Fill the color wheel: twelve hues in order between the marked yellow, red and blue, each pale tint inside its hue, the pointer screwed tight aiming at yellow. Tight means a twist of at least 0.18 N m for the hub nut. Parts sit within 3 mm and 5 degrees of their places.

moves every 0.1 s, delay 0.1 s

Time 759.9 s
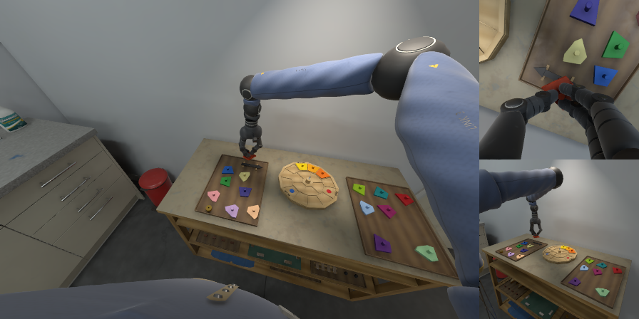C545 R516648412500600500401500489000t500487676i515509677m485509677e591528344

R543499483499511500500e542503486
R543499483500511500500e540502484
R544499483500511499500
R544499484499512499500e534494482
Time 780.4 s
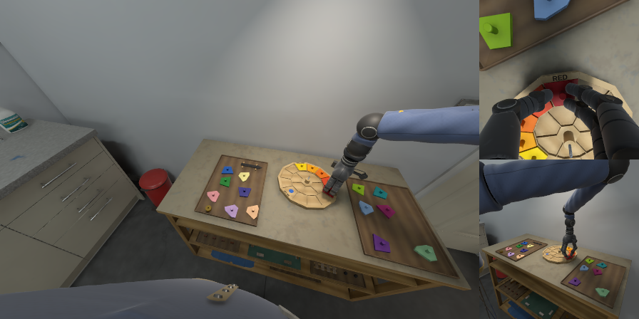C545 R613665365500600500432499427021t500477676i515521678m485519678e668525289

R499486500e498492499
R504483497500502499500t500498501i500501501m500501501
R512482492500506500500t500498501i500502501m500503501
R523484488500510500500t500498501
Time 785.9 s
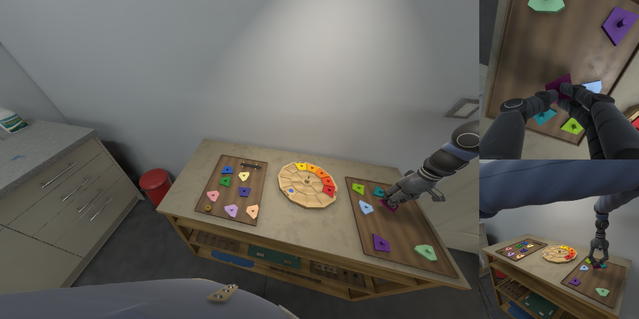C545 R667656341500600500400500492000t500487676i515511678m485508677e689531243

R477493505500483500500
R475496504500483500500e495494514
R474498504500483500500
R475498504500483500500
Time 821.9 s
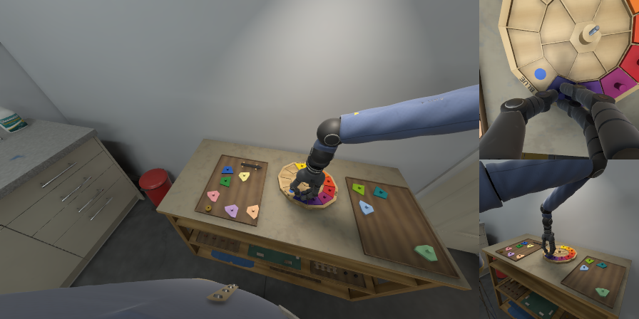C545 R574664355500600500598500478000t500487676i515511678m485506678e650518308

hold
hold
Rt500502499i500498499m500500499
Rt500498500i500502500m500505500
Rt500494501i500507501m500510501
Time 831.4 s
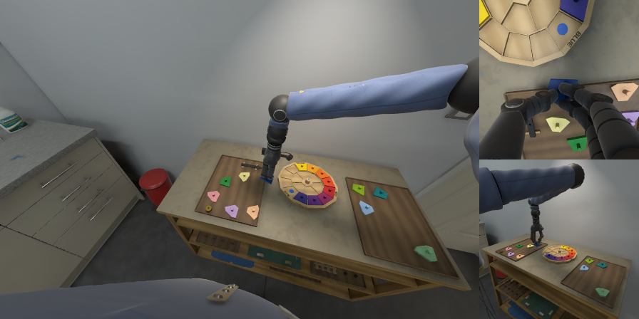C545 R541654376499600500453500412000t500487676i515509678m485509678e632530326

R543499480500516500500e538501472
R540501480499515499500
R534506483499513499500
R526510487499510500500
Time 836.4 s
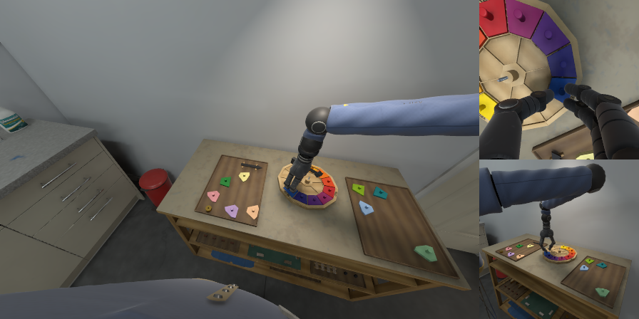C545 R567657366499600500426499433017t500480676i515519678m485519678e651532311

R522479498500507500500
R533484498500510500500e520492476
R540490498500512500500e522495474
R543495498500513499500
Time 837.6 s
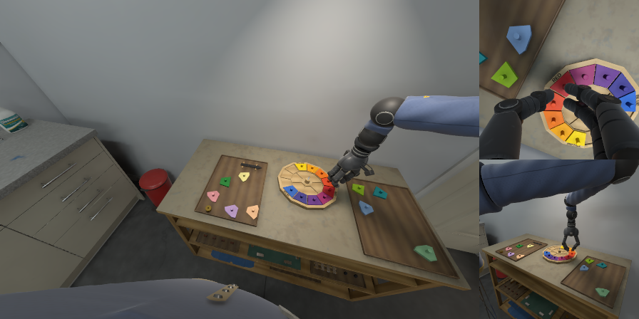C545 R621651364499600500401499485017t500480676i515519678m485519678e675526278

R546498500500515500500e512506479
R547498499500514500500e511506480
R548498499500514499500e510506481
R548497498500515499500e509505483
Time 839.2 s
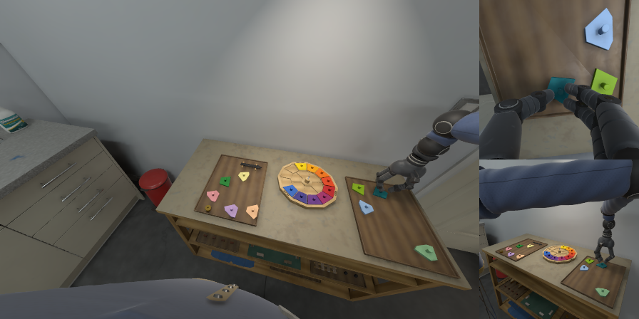C545 R677662363499600500410499543017t500480676i515519678m485519678e685537261

R499500499
hold
hold
hold
R498502500
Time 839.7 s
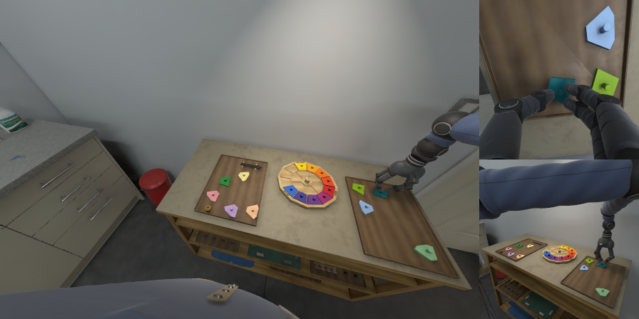C545 R678663363499600500410499543017t500480676i515519678m485519678e685537261

R498506501
R498508501500500499500
R499508500
R499506499
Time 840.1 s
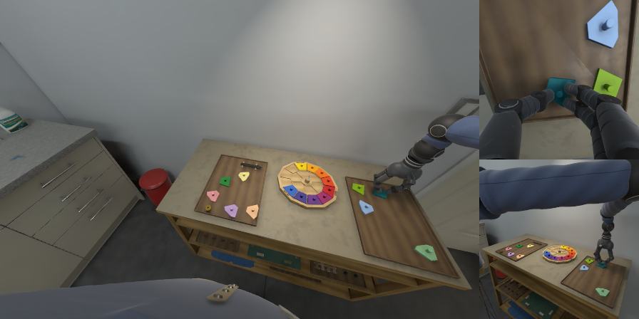C545 R677666363500600500410500543017t500480676i515519678m485519678e684539262

R499503499
R499501499
R499500499
Re499500503
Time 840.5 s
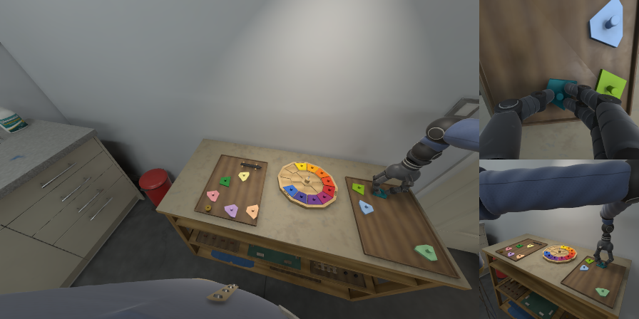C545 R677668363500600500410500543017t500480676i515519678m485519678e684540263

hold
Rt500502499i500498499m500498499
Rt500503499
hold
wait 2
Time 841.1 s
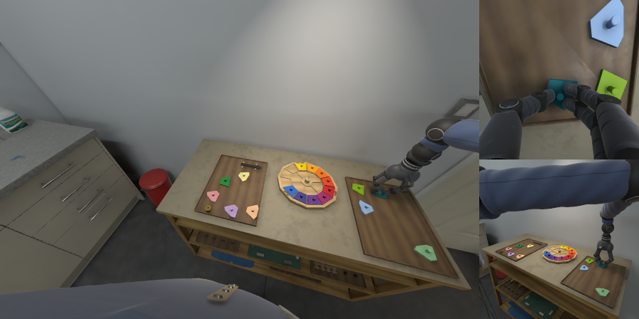C545 R678668363500600500410500543012t500482675i515517677m485517677e684540263

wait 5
Rt500501500i500499500m500499500
hold
hold
Rt500501500i500499500m500499500
hold
Rt500501500i500499500m500499500
Rt500501500i500499500m500499500
Ri500499500m500499500
Rt500501500i500499500m500499500
Rt500501500i500499500m500499500
Ri500499500
Rt500501500i500499500m500499500
Rt500501500
Ri500499500m500499500
Rt500501500
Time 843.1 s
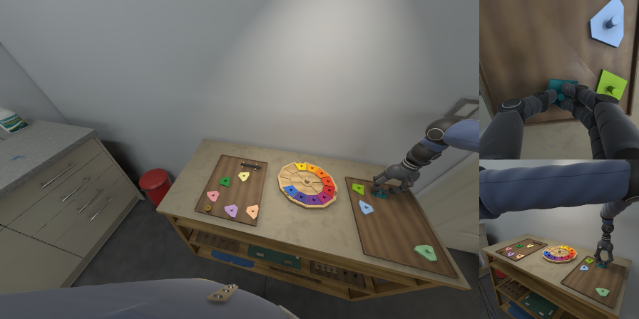C545 R677668363500600500410500543006t500485675i515513677m485513677e684540263

Rm500499500
Rt500502500i500499500
hold
Rm500499500
Ri500499500m500498500
Rm500499500
Rt500499500i500500501
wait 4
Rt500501500
hold
hold
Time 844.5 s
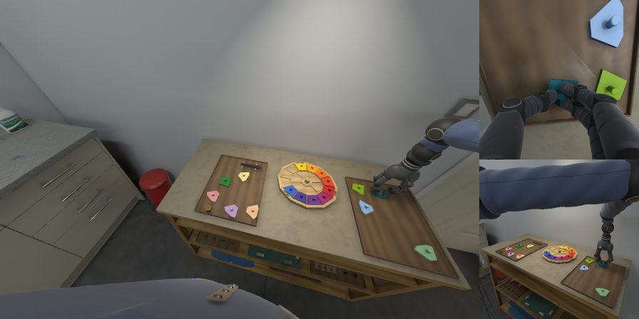C545 R678668363500600500410500543002t500487675i515511677m485512677e684540263

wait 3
Rt500501500i500499500m500499500
Rt500502500m500498500
hold
Rt500502499i500499499
Rt500503499i500498499m500497499
hold
Rt500502499i500499500
Rt500501500i500500501m500499500
R499498499m500498499
R499496499m500499500
R499493499
R498488499
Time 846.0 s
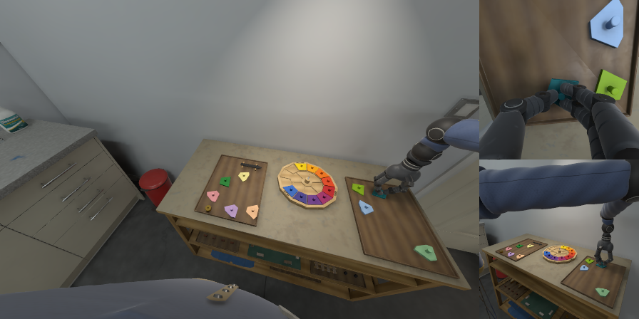C545 R678668363500600500410500543002t500487676i515511678m485512677e684539263

R498484499m500498500
R499479500
R498475500
R491474501500498500500
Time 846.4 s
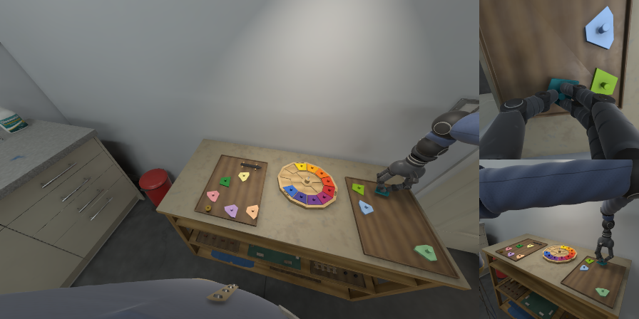C545 R677659363500600500410500543002t500487676i515511678m485512678e685536261

R482474502500497500500i500499499e497488504
R472478503499496500500m500498499e495489509
R464483505499494500500e494492512
R459490506499493500500t500502500e493496514
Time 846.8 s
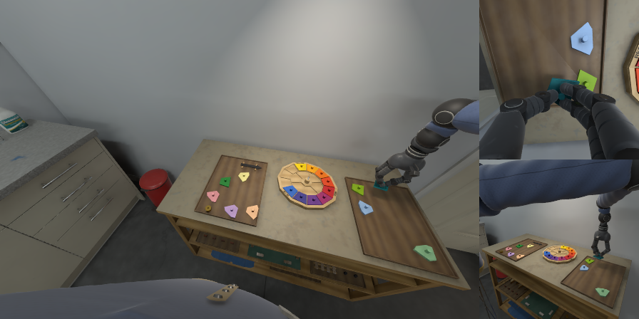C545 R667651365500600500407500537001t500487676i515511677m485511678e683531263

R455493506500492500500i500499500e493497516
R452496505500492500500e492498518
R451497506500491500500t500502499e491498520
R450499505500491501500e489500522
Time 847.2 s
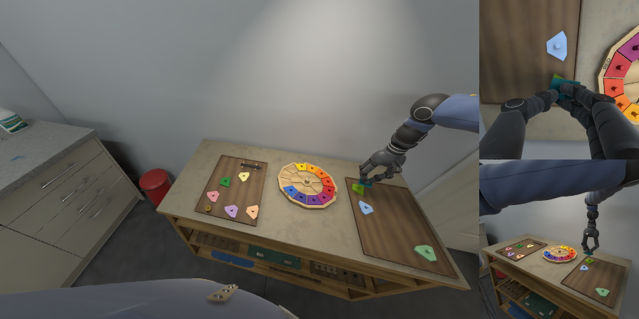C545 R647649367501600500403501525001t500487676i515511677m485511678e680529270

R450498506500492501500
R450498506500492501500
R450498507500491500500
R451498506500491500500e484498527
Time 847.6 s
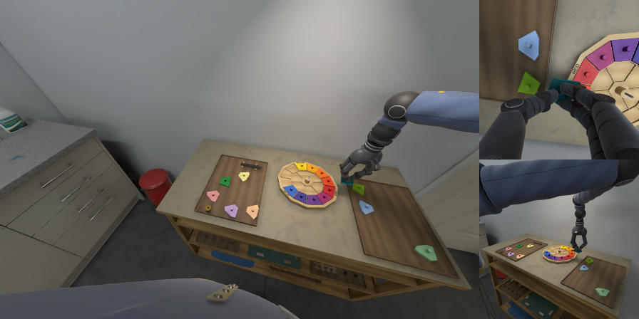C545 R628649370500600500401500514001t500488676i515511677m485511678e676528277

R450498506500491501500e483497527
R450497506500491501500m500498499e482498527
R450498506500492501500e481500527
R451498507500492501500
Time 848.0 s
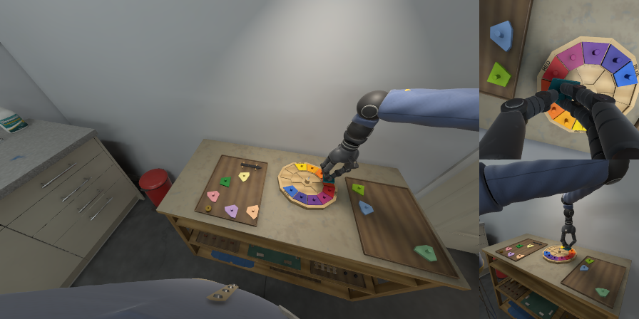C545 R607649373500600500400500501001t500488676i515511677m485511677e668526289

R451499507500491500500m500498500
R451499506500491500500
R451500506500492501500e475501528
R453502506500492501500
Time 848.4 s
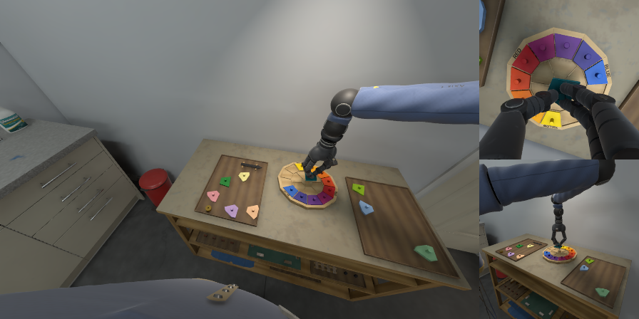C545 R583649376500600500401500486001t500488676i515511677m485511678e655525305

R455504506500492500500
R459507505500493500500
R465511505500494501500
R477516503500495501500e485511515
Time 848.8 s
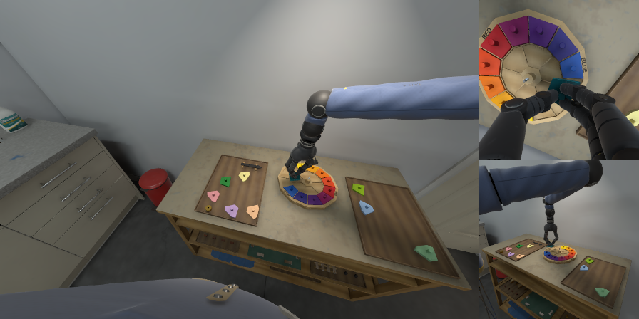C545 R566652379500600500403500476001t500488676i515511677m485511678e645528316

R487519501
R494518500501499500500
R498514500
R498509499
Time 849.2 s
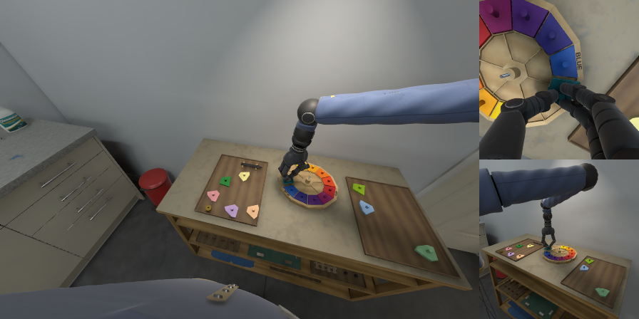C545 R563659379500600500404500473001t500488676i515511677m485511678e642531319

R498505499
hold
hold
R499499500
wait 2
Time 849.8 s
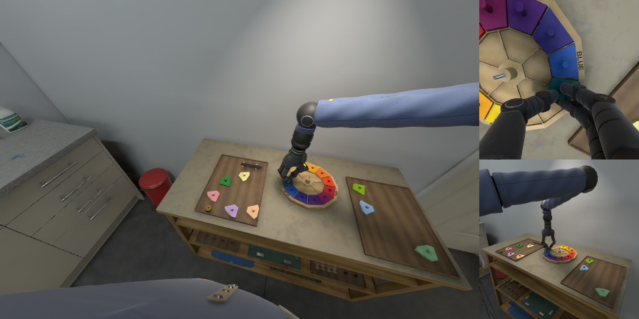C545 R563662379500600500404500473001t500488676i515511677m485511678e642533319

hold
R498499499501499499500
R498499498502497498500
R498499498502496498500
R498500498502497498500
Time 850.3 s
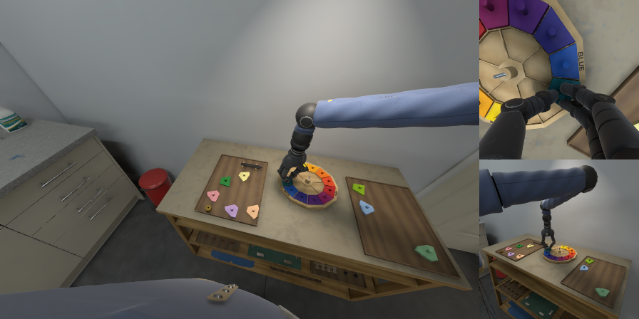C545 R562662379501600502405502470001t500488676i515511677m485511678e642533320

R498500499501498498500
R498500499
R498500499
R499502499
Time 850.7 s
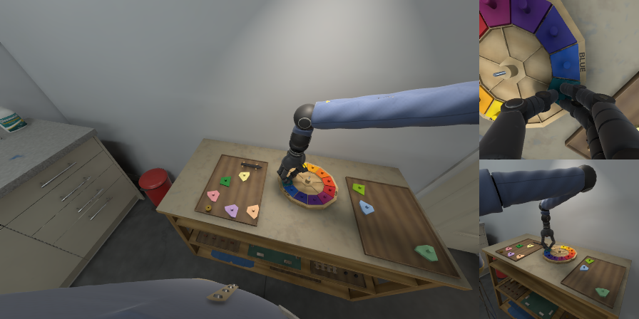C545 R562663379503600503405504468001t500488676i515511677m485511678e640532320

R499502499
R498502499
hold
R499501499t500503499i500499500m500498499
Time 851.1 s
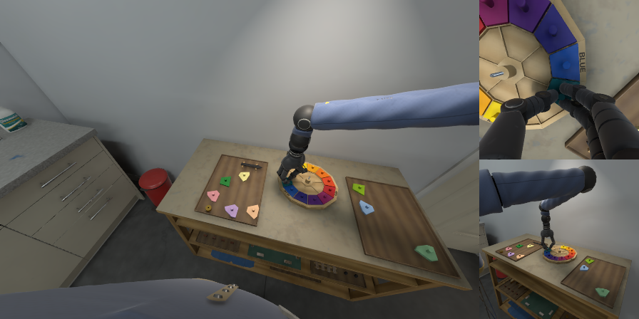C545 R562664379503600503405504468000t500487676i515510677m485511678e640533321

Ri500499500m500498499
Rt500504499i500498500
Rt500502499i500499500
Rt500501499i500501500m500499499
Rt500497500i500504500m500503500
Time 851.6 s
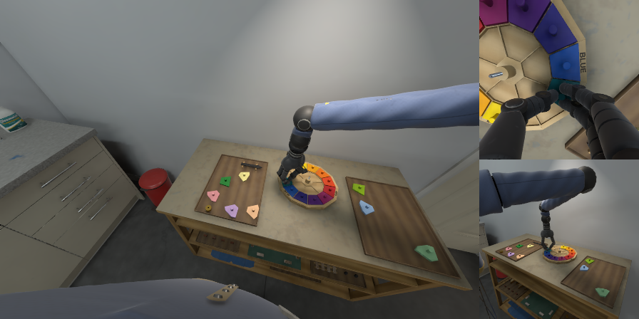C545 R562664379503600503405504468000t500488676i515510677m485511678e640533321

Rt500494501i500508501m500507501
Rt500493501i500508501m500508501
hold
Ri500503500m500503500
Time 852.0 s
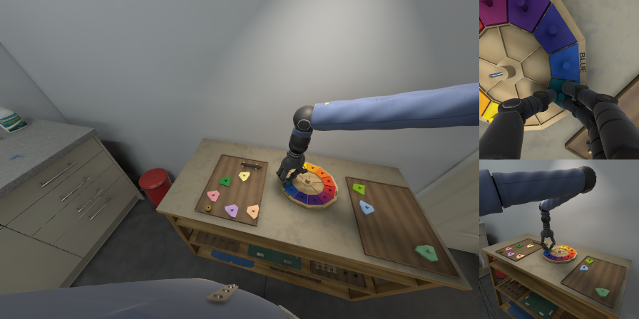C545 R562664379503600503405504468011t500482676i515516678m485516678e640533321

Ri500503500
Ri500502500
R498497500i500501500
R499495500
R499491500
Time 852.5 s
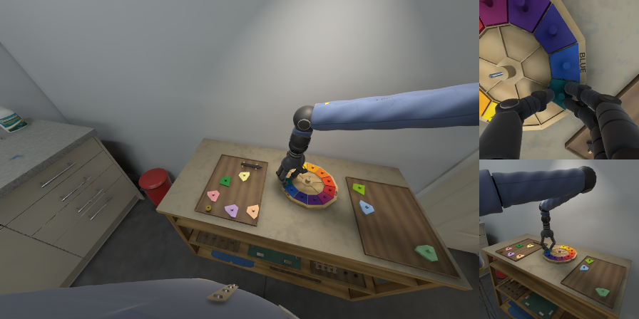C545 R562664379503600503405504468017t500480677i515519678m485519678e640533321

R498487499
R493484500500502500500
R484483500500505500500e491491506
R474486501500508500500e483494512
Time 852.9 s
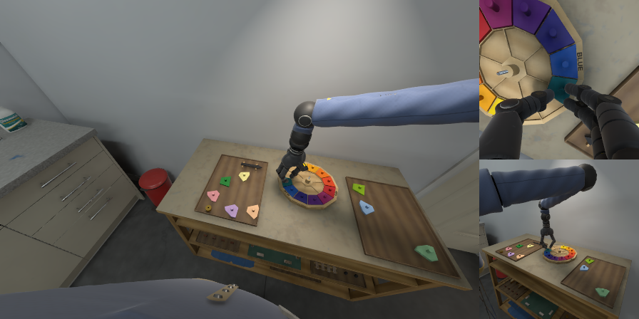C545 R561659379503600503405504469017t500480677i515519678m485519678e640531320

R465490502500511500500e478500516
R458495501499514501500e470495519
R455496501499515501500e463488521
R454498501500515500500e464496520
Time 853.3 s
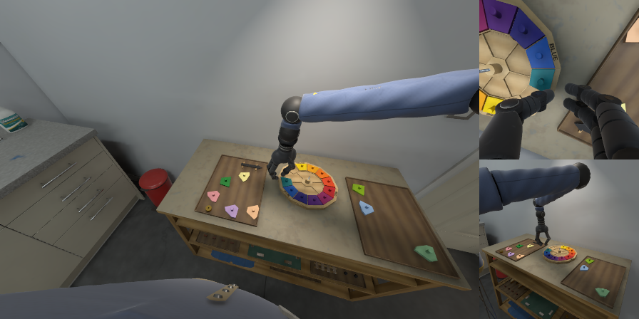C545 R547656380503600502401503485017t500480677i515519678m485519678e630528327

R453501501500515501500e468508519
R453501501500515501500e469512519
R452498501500515501500e468511518
R451497500500515501500e462500516
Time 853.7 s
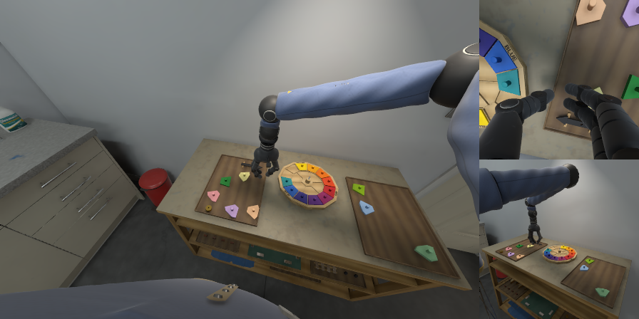C545 R528656380502600501400502508017t500480677i515519678m485519678e615528336

R451498501500516501500e458492515
R451498502500515501500e461498514
R451498502500515501500e465508513
R453500501500515501500e466513512
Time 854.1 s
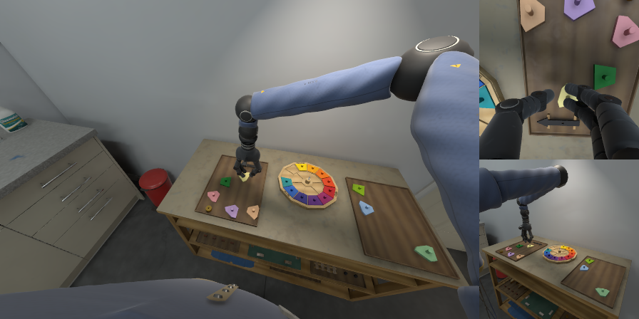C545 R507655381502600500405501531017t500480677i515519678m485519678e597527342

R454501501501515501500e466514511
R457504501501513501500e469515509
R464507500501511501500e473514507
R477510500501508501500
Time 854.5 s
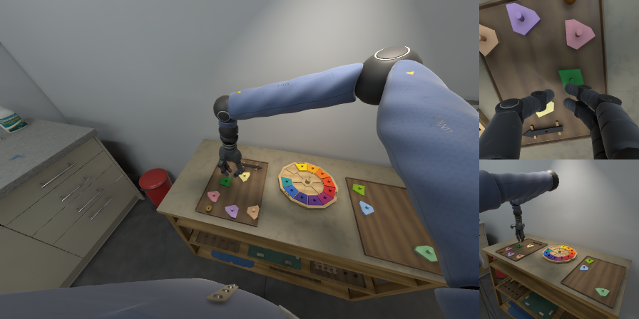C545 R485656382500600500415500553017t500480677i515519678m485519678e579533348

R490511500
R498511499500501501500
R500507498
R500503499
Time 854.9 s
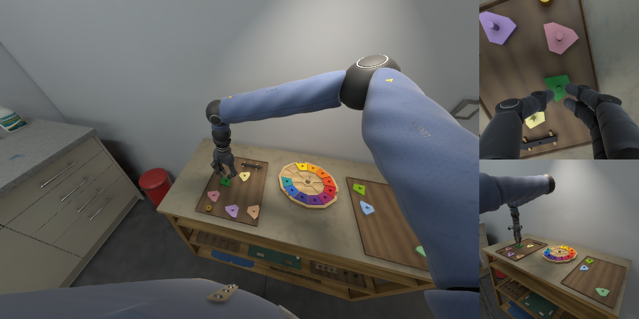C545 R481661382499600500418499558017t500480677i515519678m485519678e577537349

R500500499
hold
hold
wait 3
R500499499
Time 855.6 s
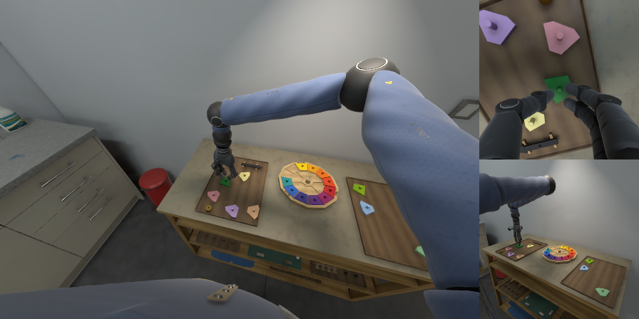C545 R482662382499600500418499558017t500480677i515519678m485519678e577537349

hold
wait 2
R499503500500500499500
R499507500
R499510499
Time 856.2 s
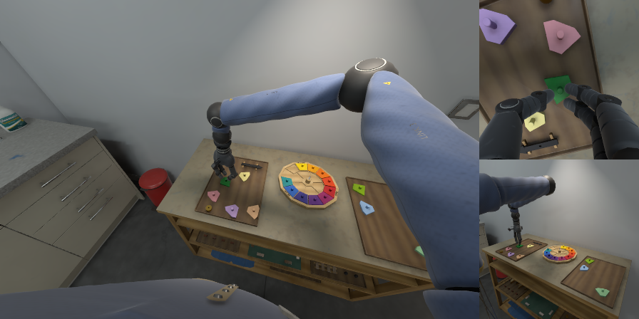C545 R482663382500600500418500558017t500480677i515519678m485519678e577538349

R499510499
R499508499
R499505499
R499502499
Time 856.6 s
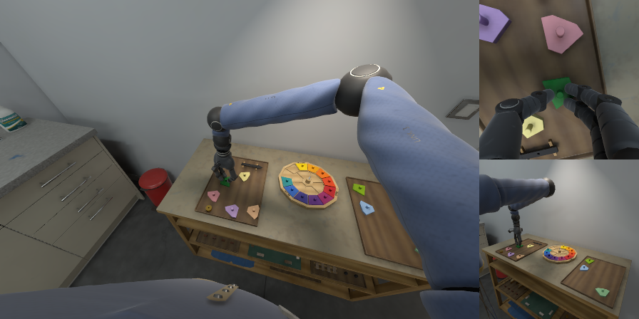C545 R481667382500600500418500558017t500480677i515519678m485519678e576541349

R499501499
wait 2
Rt500505500i500495500m500495500
hold
Rt500505500m500494500
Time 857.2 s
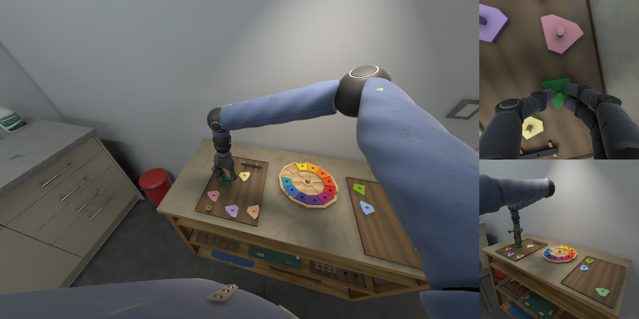C545 R481668382500600500418500558016t500480677i515519678m485518678e576541349

Rt500505500i500495500m500494500
Rt500505500i500495500m500495500
Rt500499500i500495500m500494500
Rt500498500i500495500
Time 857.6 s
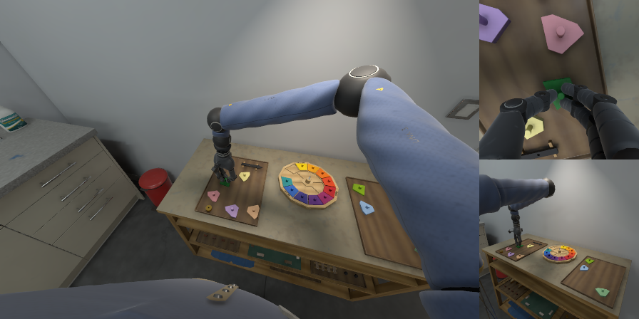C545 R482668382500600500418500558003t500486677i515512678m485511678e576541349

Rt500503499i500499499m500498499
Rt500507498i500498498m500497498
hold
hold
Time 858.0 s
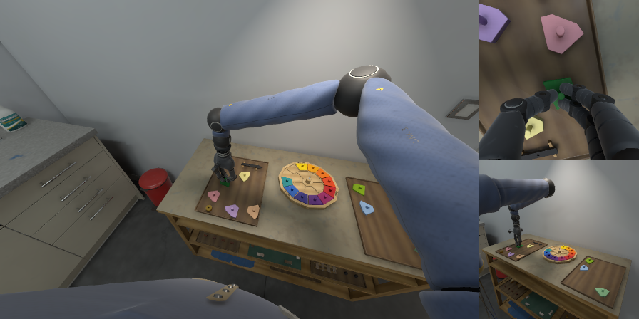C545 R481668382500600500418500558000t500487676i515510677m485508678e576541349

R499498499
R499494499
R499488499
R499484499
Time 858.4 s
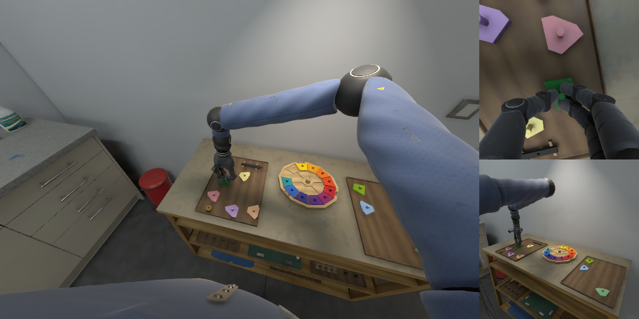C545 R481666382500600500418500558000t500488676i515510677m485508677e576541349

R502480500500498500500e502485498
R506478501500494500500
R511481501500490500500
R514487501500486500500
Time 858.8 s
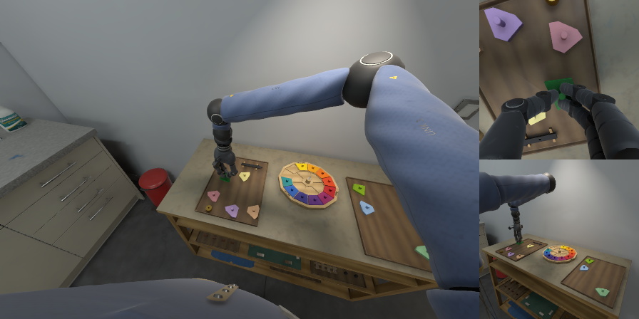C545 R484657382500600501414500550000t500488676i515510677m485508677e579533348

R516491502500484499500
R517492502500484499500
R516495501499483500500
R517496501499483500500
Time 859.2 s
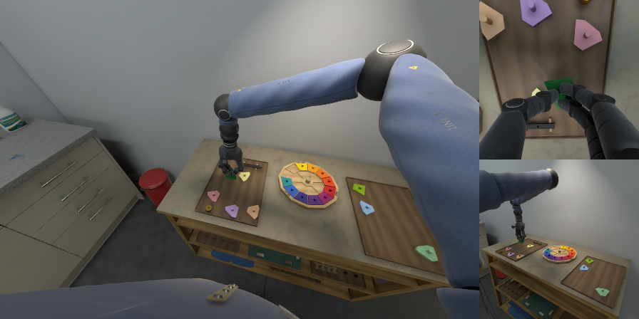C545 R491654383500600501405500531000t500488676i515510677m485508677e583529346

R518497502500483500500e511489496
R518498502500482500500
R518498501500482500500
R519498501500482500500
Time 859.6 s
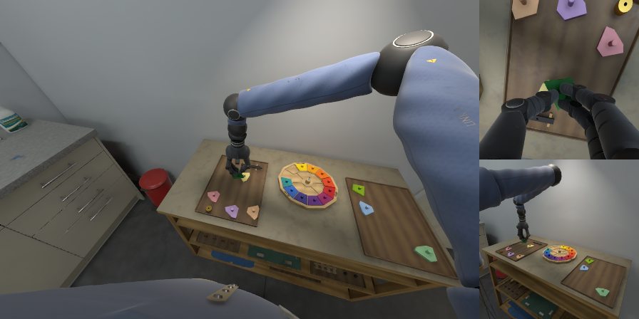C545 R498655384500600500400500504000t500488676i515510677m485508677e588525344

R520498502500482499500
R519499502500482499500
R518499501500482500500
R519499501500482500500e512491494
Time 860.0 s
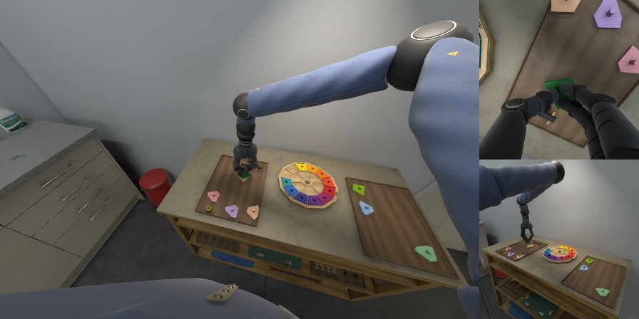C545 R507655385500600500403500477000t500488676i515510677m485508677e594521342

R518498502500482500500e509490494
R517498503500482500500
R518500503500483500500
R518500503500483500500
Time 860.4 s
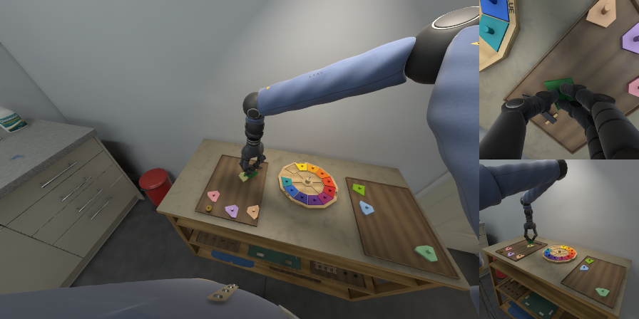C545 R516654386500600500413500451000t500488676i515510677m485508677e599517339

R518499502500482499500
R517498501500482499500
R517498501500482500500e508492494
R518499502500482500500e508492494
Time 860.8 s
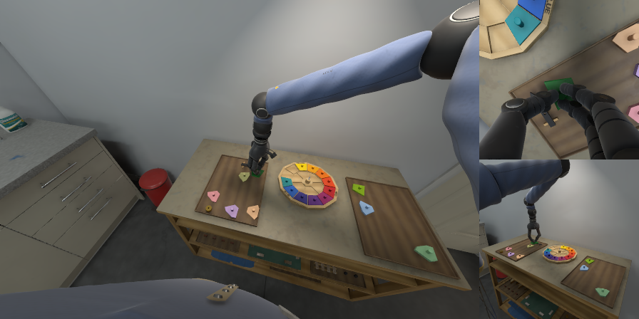C545 R525654387500600500432500427000t500488676i515510677m485508677e604512336

R519499502500482500500e508493495
R518499502500482500500e508494495
R518499502500482500500e507494495
R518499502500482500500
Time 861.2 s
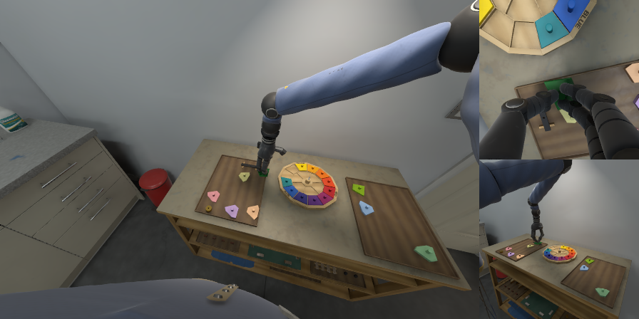C545 R532654388500600500452500413000t500488676i515510677m485508677e606509334

R518498503500482499500
R518499502500482499500
R518499502500482500500
R519499502500483500500e514502494
